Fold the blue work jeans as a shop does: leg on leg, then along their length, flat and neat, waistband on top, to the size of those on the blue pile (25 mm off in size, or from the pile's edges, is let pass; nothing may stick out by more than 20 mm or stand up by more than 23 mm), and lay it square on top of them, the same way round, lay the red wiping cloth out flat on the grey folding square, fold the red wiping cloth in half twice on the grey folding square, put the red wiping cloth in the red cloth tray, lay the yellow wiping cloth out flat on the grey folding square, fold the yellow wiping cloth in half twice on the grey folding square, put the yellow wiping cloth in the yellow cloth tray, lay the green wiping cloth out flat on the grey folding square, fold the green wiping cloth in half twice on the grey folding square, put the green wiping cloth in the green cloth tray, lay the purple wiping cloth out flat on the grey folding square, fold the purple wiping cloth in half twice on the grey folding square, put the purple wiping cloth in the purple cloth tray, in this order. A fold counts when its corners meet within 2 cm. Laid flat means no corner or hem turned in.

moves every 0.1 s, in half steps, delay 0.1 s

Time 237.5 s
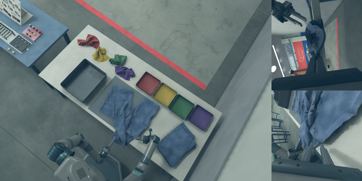C570 R522999316438577513576564489032e525974232 L472999321554502584499600498007e390983306

R502494459514488470509
R502496456518488465500
R498494455519486461510
R496496453521484459500
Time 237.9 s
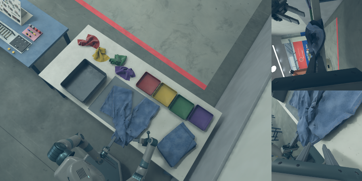C570 R523999310449585515586552497051e524977222 L472999321554502584499600498007e390983306

R492494455522484458510
R492496455521484457500
R489496455522484455510
R490496458522482455500
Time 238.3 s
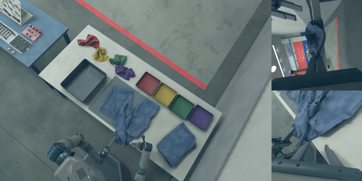C570 R523999303468592522595530510071e522980208 L472999321554502584499600498007e390983306

R488496459522482455509
R488496462522484458500
R484496464521484459503
R480496466519486461500
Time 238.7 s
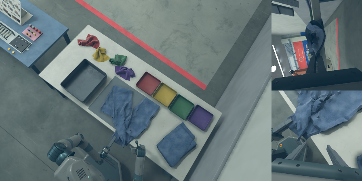C570 R522999297489595531598505520090e519980194 L472999321554502584499600498007e390983306

R477498468519486461503
R473500467519486461500
R469502469519486461504
R465506470519486461500
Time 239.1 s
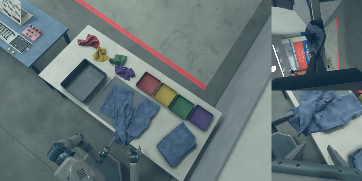C570 R519999292506591540594482527096e515980181 L472999321554502584499600498007e390983306

R463508472521486459503
R459510474521484459500
R459512474522484458503
R458514475521484457500
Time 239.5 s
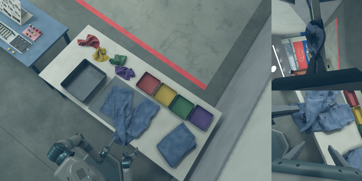C570 R514999288522584550586459531103e507980170 L472999321554502584499600498007e390983306

R455516475521484457503
R452514478519484458500
R454514479521486459503
R454514482521486459500
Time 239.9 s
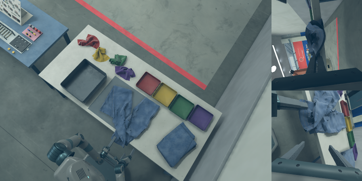C570 R508999284535571561571438532109e495978159 L472999321554502584499600498007e390983306

R457514485521486459503
R458514489521484459500
R461514492521484459500
R460518496519484458500e432496492
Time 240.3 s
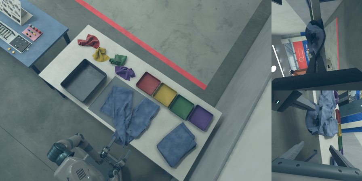C570 R501999282544555571553421529115e482976153 L472999321554502584499600498007e390983306

R460522499519484458500
R459524503519484455500
R461522505519484458500
R465516506518484462500
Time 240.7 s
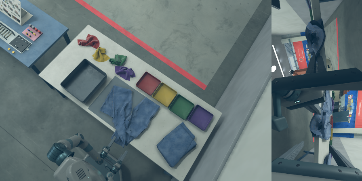C570 R496999281548537579532408524115e473976153 L472999321554502584499600498007e390983306

R473512505514488472500
R483506504511492483500
R490502502
hold
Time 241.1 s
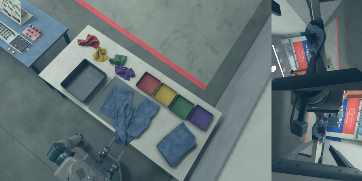C570 R491999282548522585514403518115e477979158 L472999321554502584499600498007e390983306

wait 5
R497498500
hold
hold
R496502504501498499497
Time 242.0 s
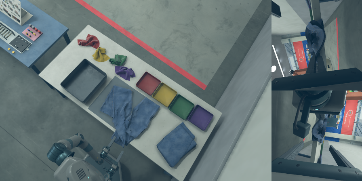C570 R491999283548520585512402517115e477979158 L472999321554502584499600498007e390984306

R493504507503496497494
R489508515507492495500
R485512519508490494497
R481514524512488492500
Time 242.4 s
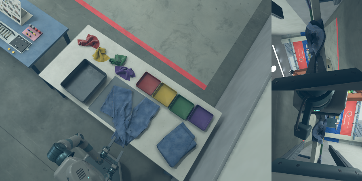C570 R490999284546519587511402515109e478980160 L472999321554502584499600498007e390983306

R477514528514486491497
R474514528514486491500
R476514527512486492497
R478512521510488492500
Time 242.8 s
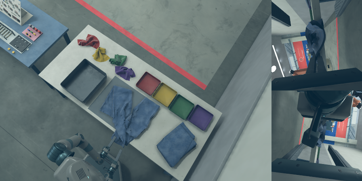C570 R487999288541511590506401509103e482983167 L472999321554502584499600498007e390983306

R484510515507490495500
hold
hold
hold
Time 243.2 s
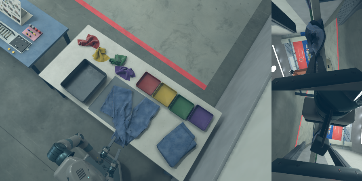C570 R484999291536505593502400505100e484984172 L472999321554502584499600498007e390983306

hold
R508498494497502500500
R521498489494508503500
R537498480490512505500
R548498477489518506500
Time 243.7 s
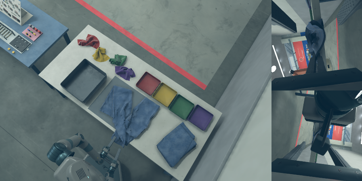C570 R485999290537507593503400506100e485984171 L472999321554502584499600498007e390984306

R551498476487516505500
R548498487489514503500
R541500505492510503500
R535504527
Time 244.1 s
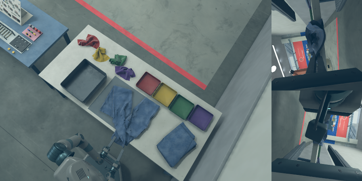C570 R493999287544513589506401512100e484982167 L472999321554502584499600498007e390984306

R533512549
R540518566e506520559
R542522573
R542524576
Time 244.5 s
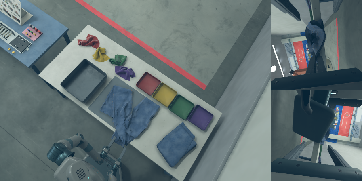C570 R499999293546515587508401514100e484984171 L472999321554502584499600498007e390984306

R540520575
R537518572
R533516568
R530514560
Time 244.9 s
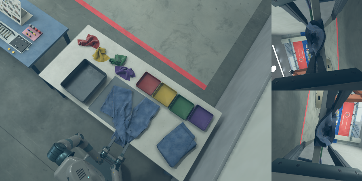C570 R506999305546515587508401513100e487987183 L472999321554502584499600498007e390984306

R522514544
R513514531
R505516515
R502516507
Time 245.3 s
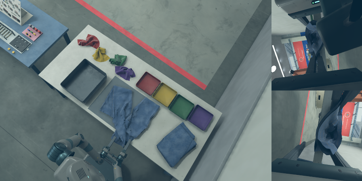C570 R510999313546515587508401513100e488988191 L472999321554502584499600498007e390984306

R501516501
R501512501
hold
hold
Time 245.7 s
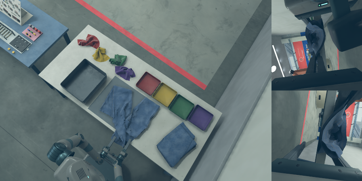C570 R510999314546516587508401514100e489988194 L472999321554502584499600498007e390984306

hold
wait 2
R498500496
R495500493
R494500489
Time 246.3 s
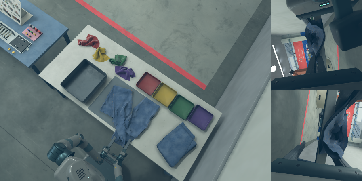C570 R510999314546516587508401513100e489988195 L472999321554502584499600498007e390984306

R491500486
R489500485
R488500481
R486500479
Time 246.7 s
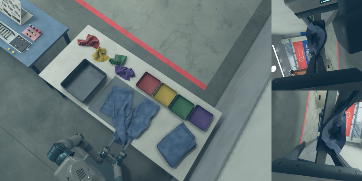C570 R509999312546516587508401514100e488988193 L472999321554502584499600498007e390984306

R486498479
R486498479
R488500481
R489500482
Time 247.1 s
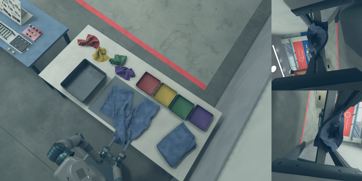C570 R507999310546516587508401514100e488988191 L472999321554502584499600498007e390984306

R491500486
hold
hold
hold
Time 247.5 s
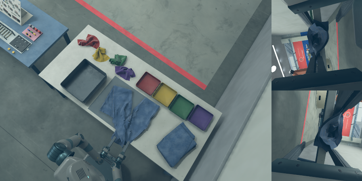C570 R506999308546516587508401514100e487988189 L472999321554502584499600498007e390984306

hold
R498492496500500500505
R498486493500500500510
R498478493
R498472493501500499506
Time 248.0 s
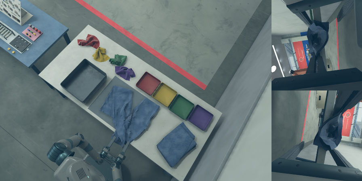C570 R506999307546516587508401514110e487988188 L472999321554502584499600498007e390984306

R497472492504500498500
R495470490507502495506
R492470490511502494500
R491470489512502492506
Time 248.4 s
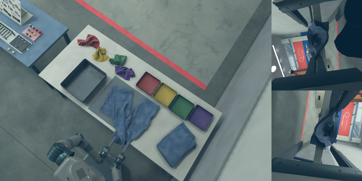C570 R505999306546514587507401513122e487987185 L472999321554502584499600498007e390984306

R491474492512502492500
R493480493511502494500
R494486495
hold
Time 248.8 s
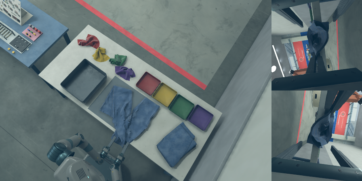C570 R504999305548507587503400506128e487987185 L472999321554502584499600498007e390984306

hold
R499498499
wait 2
R493500505501498499500
R488502510503496500500
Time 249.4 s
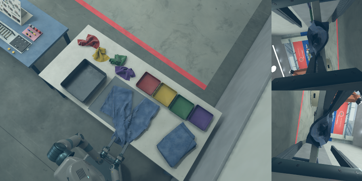C570 R504999305548505587503400505128e486987185 L472999321554502584499600498007e390984306

R480504519503492500500
R474504525503490500500
R470504530501490499500
R472504528501492499500
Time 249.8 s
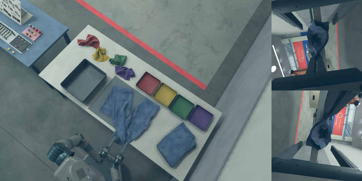C570 R502999307545504589502400503128e487988188 L472999321554502584499600498007e390984306

R469500525
R470498524
R471496520
R477496517
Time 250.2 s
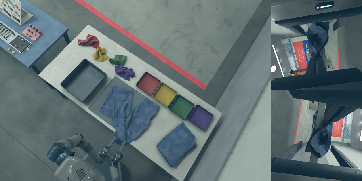C570 R497999311542503590502400503128e486988192 L472999321554502584499600498007e390984306

R485498511
hold
R496498502
hold
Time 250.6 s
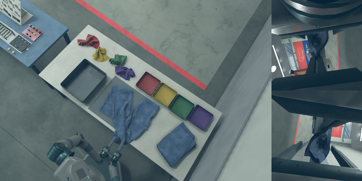C570 R494999314542503591502400503128e484989194 L472999321554502584499600498007e390984306

hold
R502496504
R503496511501498499500e500502508
R508492518504496498500
R508490521
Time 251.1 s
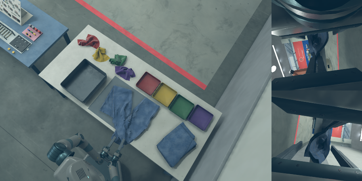C570 R494999315542503591502400503128e484989194 L472999321554502584499600498007e390984306

R506482514
R502476507
R499470501
R497470497
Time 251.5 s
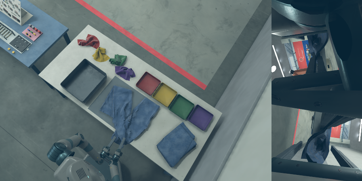C570 R496999317541502591501400501128e485989195 L472999321554502584499600498007e390984306

R495470493
R494476489
R489478482
R486482479501500499491
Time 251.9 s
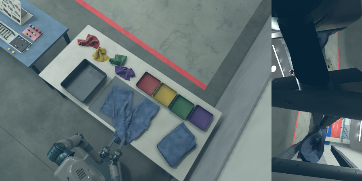C570 R495999317541502591501400502128e485989191 L472999321554502584499600498007e390984306

R483484480
R483488480500500500481
R485492481
R486494482500500500488
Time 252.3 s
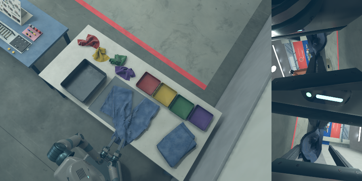C570 R493999314541502591501400501107e484988188 L472999321554502584499600498007e390984306

R488494481
R488496481501500499489
R488498481
R488498481500500500488
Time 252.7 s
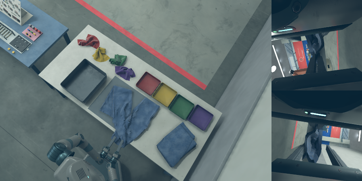C570 R491999311541502591501400502084e484988185 L472999321554502584499600498007e390984306

R486500479
R483502480500500500489
R486502482
R488502486500500500488
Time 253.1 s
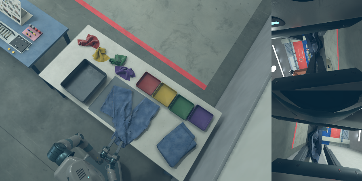C570 R489999308541502591501400502062e483987183 L472999321554502584499600498007e390984306

R492504490
R495506493500500500489
R497508494
R497510497500500500489
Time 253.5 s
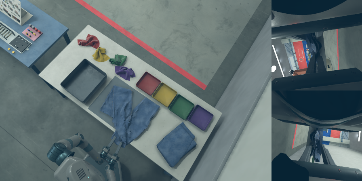C570 R488999307541502591501400502039e482987182 L472999321554502584499600498007e390984306

R497510497
R499508499
hold
R499502499
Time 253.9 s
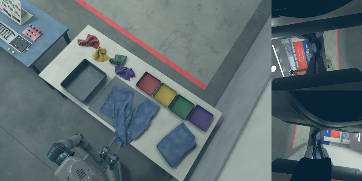C570 R488999306541502591501400502028e482987183 L472999321554502584499600498007e390984306

hold
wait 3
R503500497
R508500497501502499503
R515500495501506499500
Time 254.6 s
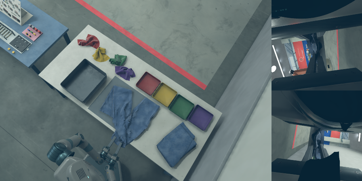C570 R488999306541502591501400502028e482987183 L472999321554502584499600498007e390984306

R518500495500508500495
R521498495501510501500
R521500495500510500500
R522498493500510500500
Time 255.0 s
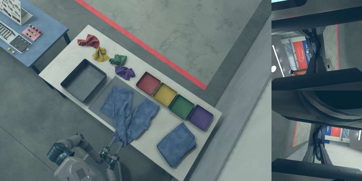C570 R490999306544502590501400501026e482988184 L472999321554502584499600498007e390984306

R522498493500510500500
R524496492500510500500
R521496492500508500496e487500499
R517498494500506500500
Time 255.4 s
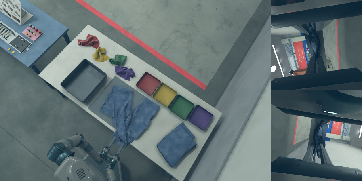C570 R494999305548502587501400501026e481988184 L472999321554502584499600498007e390984306

R511498494500506500500
hold
hold
R501498499
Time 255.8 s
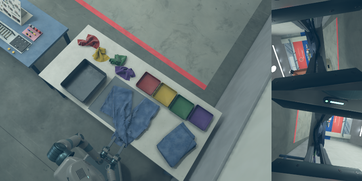C570 R496999304551502586501400502022e479987184 L472999321554502584499600498007e390984306

hold
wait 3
R500498497500500500493
R501498499
hold
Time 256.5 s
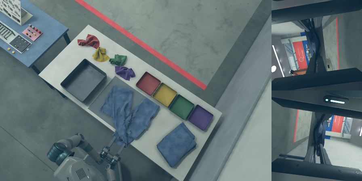C570 R496999304552502586501400502017e479987184 L472999321554502584499600498007e390984306

hold
R501498499501500499494
hold
R501498499
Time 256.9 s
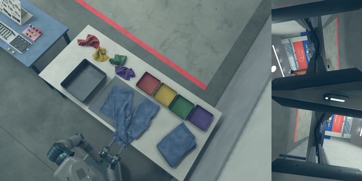C570 R497999304552502586501400502009e479987184 L472999321554502584499600498007e390984306

hold
R501498499
hold
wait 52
Re514500502
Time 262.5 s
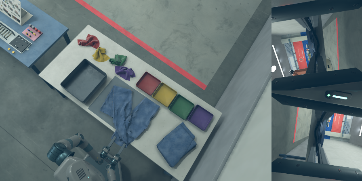C570 R497999304552501586501400501009e480987184 L472999321554502584499600498007e390984306

R500498500e533502508
Re552502517
Re562500524
Re568498529
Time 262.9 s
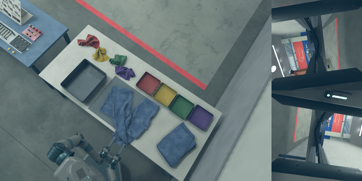C570 R497999304552501586501400501009e483988185 L472999321554502584499600498007e390984306

Re567496534
Re565496538
Re564494542
R499498499500500500500e562494545
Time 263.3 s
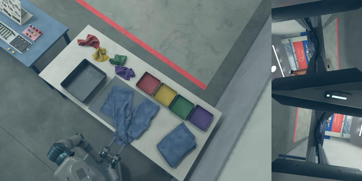C570 R497999304552501586501400501009e493987190 L472999321554502584499600498007e390984306

Re559492551
Re555490553
Re551488557
R501500499e548488560
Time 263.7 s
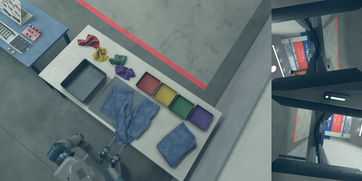C570 R497999304551501586501400501009e503986197 L472999321554502584499600498007e390984306

Re545488563
Re541486565
Re536486568
Re531484569
